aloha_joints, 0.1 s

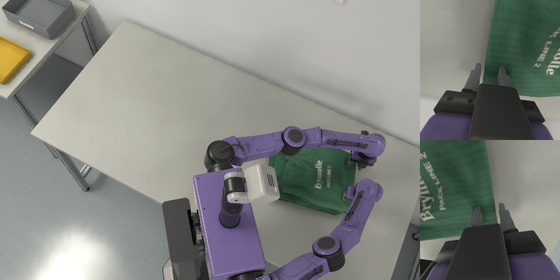R joints 94 -14 52 37 -27 -72 -3, 604 89 894, 4 19 -98, 89 -44 -5, 39. L joints 82 12 88 26 -59 -102 -70, 673 229 891, -5 3 -100, -90 44 6, 40. Torso joints 778. Base. Camera -94 -371 2582, 9 44 -89, 98 -20 1
[1.427, 0.209, 1.539, 0.458, -1.037, -1.780, -1.218, 0.42, 1.636, -0.240, 0.900, 0.649, -0.476, -1.264, -0.049, 0.42, 0.778, 0.000, 0.000, 0.000]

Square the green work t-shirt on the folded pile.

[1.447, 0.257, 1.536, 0.544, -1.029, -1.786, -1.178, 0.45, 1.671, -0.225, 0.904, 0.689, -0.471, -1.263, -0.035, 0.45, 0.778, 0.000, 0.000, 0.000]
